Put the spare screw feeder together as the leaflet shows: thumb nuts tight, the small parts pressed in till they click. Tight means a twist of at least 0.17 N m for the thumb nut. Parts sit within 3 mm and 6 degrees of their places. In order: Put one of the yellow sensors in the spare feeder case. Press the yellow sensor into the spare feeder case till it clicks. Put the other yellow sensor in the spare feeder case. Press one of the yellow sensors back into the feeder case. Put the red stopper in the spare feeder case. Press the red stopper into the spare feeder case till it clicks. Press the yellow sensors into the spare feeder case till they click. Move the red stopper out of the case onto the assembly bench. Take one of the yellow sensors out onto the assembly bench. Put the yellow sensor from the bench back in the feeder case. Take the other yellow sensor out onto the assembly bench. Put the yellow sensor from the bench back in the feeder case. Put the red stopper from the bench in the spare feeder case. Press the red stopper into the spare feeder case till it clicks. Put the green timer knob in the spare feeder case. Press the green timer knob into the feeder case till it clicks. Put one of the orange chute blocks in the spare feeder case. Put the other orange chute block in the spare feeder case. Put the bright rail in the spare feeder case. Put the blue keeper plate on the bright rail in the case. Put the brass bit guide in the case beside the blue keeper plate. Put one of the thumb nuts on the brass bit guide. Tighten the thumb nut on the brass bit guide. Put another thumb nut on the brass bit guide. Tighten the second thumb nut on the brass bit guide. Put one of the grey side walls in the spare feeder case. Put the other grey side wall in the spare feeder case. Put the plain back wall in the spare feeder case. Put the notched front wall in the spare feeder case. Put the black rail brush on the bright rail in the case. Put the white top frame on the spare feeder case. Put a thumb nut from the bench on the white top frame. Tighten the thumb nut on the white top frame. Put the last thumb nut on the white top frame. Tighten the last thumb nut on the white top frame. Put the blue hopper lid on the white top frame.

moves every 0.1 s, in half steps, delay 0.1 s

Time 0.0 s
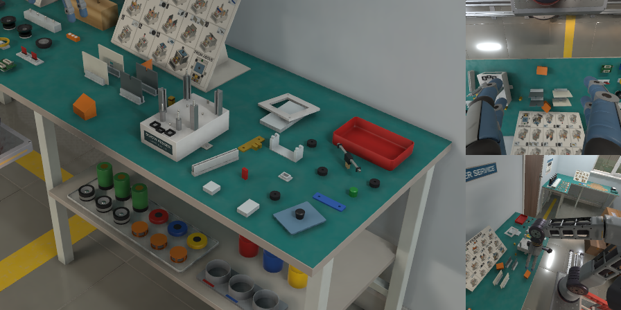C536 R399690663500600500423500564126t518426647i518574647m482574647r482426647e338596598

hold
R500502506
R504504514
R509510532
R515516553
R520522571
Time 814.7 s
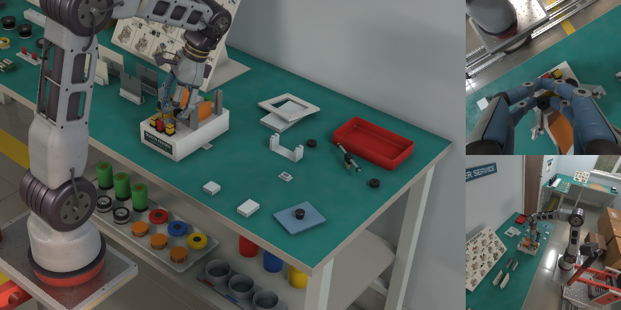C536 R469742630464593490474500597000t518493643i518504642m482517646r482483646e430647575

R500498503500540500500
R500500503500542500500
R500498503500542500500
R503500503500542500500
R503500503500540500500
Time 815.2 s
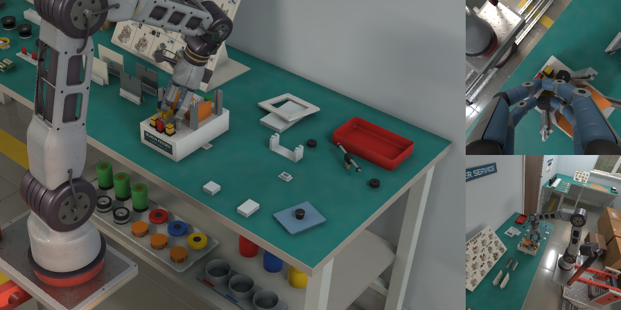C536 R469742631462593503509500600000t518493643i518504642m482517647r482483646e428646571

R503498503500540500500
R502500504500540500500r500528487
R502500504501542499500i500487493
R502500504501542499500t500509495m500472486
R502498504500540500500
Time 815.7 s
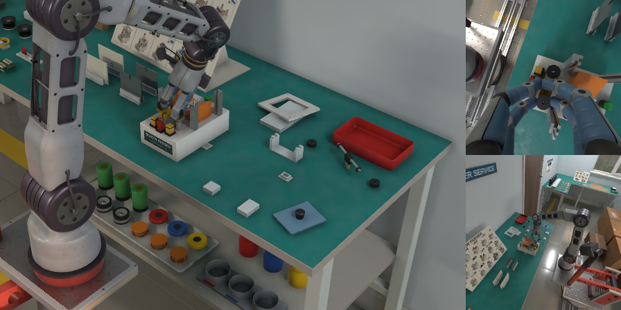C536 R470742633466593516542499591000t518493643i518504642m482517647r482483646e425645567

R502500504500538500500
R501498501500532500500t500510495i500486492r500529486
R501498501500524500500m500471486
R501500501500514500500m500471485
hold
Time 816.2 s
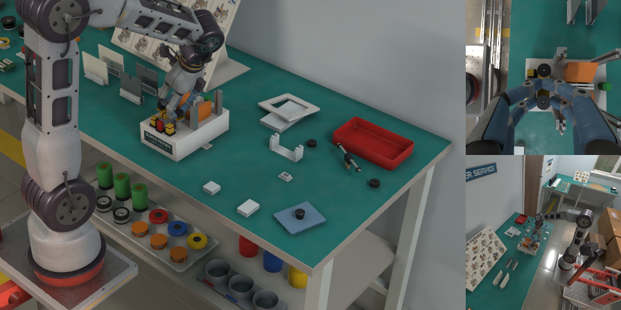C536 R470742633471593524563500578000t518493643i518504642m482517646r482482646e422645564

Rm500471486
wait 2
Rt500508496i500489494m500474488r500526488
Rt500498500i500500499m500486494r500514494
Rt500488503i500514504m500501499r500500499
Rt500484504i500518505m500506500r500495500
Ri500516504m500506500r500495500
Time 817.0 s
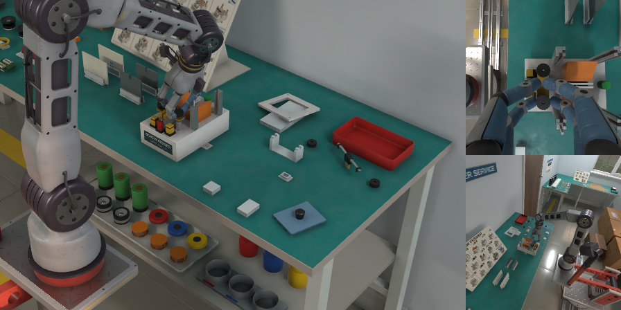C536 R470742633471593524563500577015t518483646i518514645m482519646r482480646e421645564

Rt500494501i500509502m500505500r500495500
Rm500502500r500498500
hold
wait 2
R499500499500496500500
R499500499500488500500
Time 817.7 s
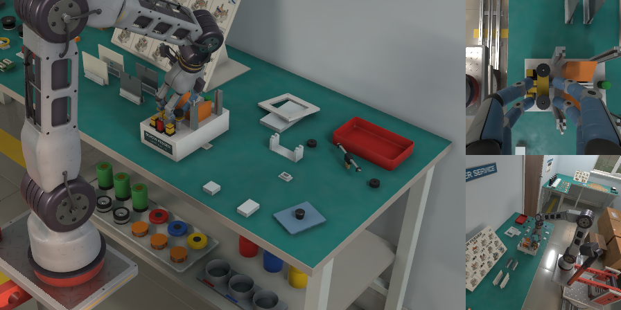C536 R470742633471593524563500578030t518477647i518523647m482523646r482476646e421645564

R499500499500478500500
R500500497500470500500
R498500496500464500500
R498500496500462500500
R498500496500462500500
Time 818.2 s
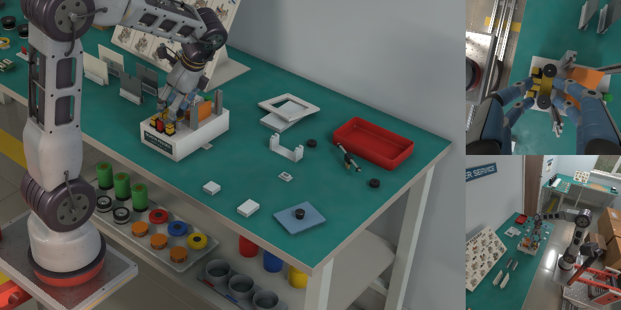C536 R469742632466593516541499591030t518477647i518523647m482523646r482476646e424645567

R498500496500462500500
R498502496497460500500
R499500499499460499500
R500500497500462500500
R501500496500462500500
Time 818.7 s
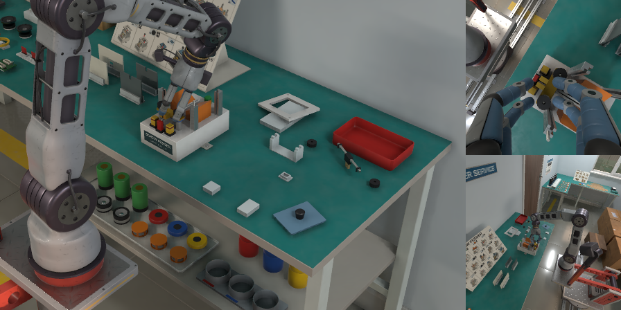C536 R469742631463593503508500600030t518477647i518523647m482523646r482476646e428646571

R503502497500462500500
R500502497500460500500
R500500497500462500500
R500500497500462500500
R500500497500462500500
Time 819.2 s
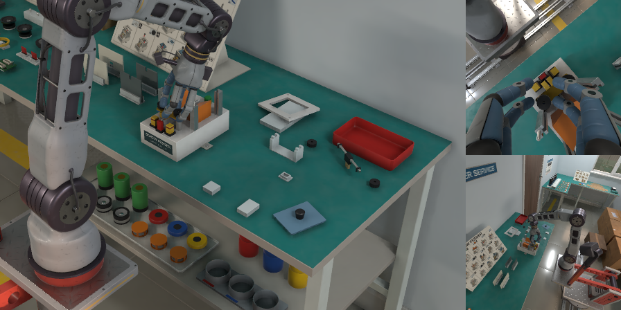C536 R469742630464593491475500597030t518477647i518523647m482523646r482476646e430647574

R503500497500462500500
R503500497499462501500
R501500499499462501500
R501500499500462500500
R500500497500464500500
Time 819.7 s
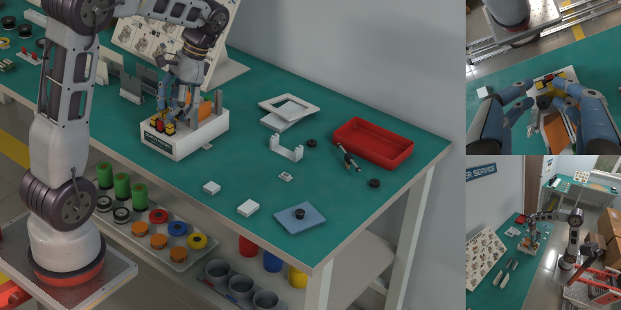C536 R470742629468593480445500583030t518477647i518523647m482523646r482476646e431648577

R501500499500472500500
R501500499499482499500
hold
R500500500500498500500
hold
